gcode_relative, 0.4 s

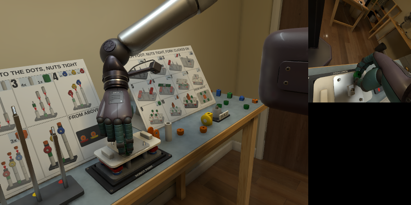R 429 155 78, 1 0 -100, -78 62 -1, 14, tips 14 32 124, 23 60 125, 6 61 125, -10 40 61, -21 40 55. Base. Camera 54 396 329, 71 -63 -31, -68 -73 -6

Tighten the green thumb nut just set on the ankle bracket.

G91 G1 X-1.6 Y1.8 Z-0.7 A0.0 B0.4 C-47.1 S0.0
M100 (thumb) -1.0 -5.0 3.1
M100 (index) 1.3 2.9 1.2
M100 (middle) -0.3 2.9 1.1
M100 (ring) 0.1 0.9 -2.6
M100 (little) -0.8 0.5 -2.5
